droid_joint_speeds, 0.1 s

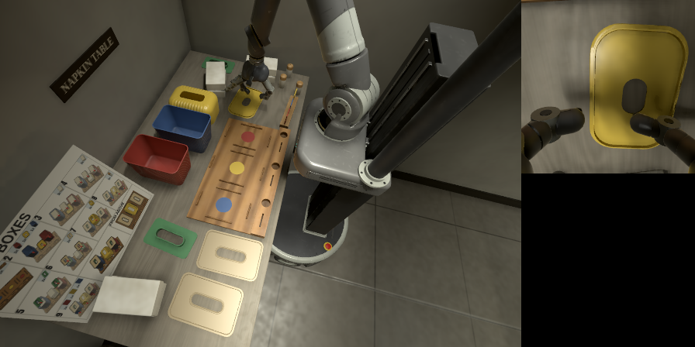R joints 26 34 -13 125 12 27 -56, 398 -265 60, 0 0 -100, 100 -10 0, 47, tips 0 -37 160, 30 124 158, 0 33 160, -30 122 160. Torso joints 777. Base. Camera 204 553 836, 7 -48 -88, -96 -26 7

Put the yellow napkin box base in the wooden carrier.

[0.00, 0.00, 0.00, 0.00, 0.00, 0.00, 0.00, 0.68, 0.000, 0.006, -0.014, 0.000, 0.000, 0.000, 0.000, 0.000, 0.000, 0.000, -0.015, 0.006, 0.000, 0.000, 0.000, 0.00]
